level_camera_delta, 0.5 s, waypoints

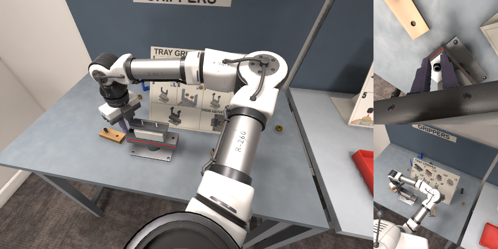R -203 445 393, 0 100 0, 64 0 77, 17. Base. Camera 527, 0 74 68, 100 0 0

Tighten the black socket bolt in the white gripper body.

R501501493500396499500 B500500500
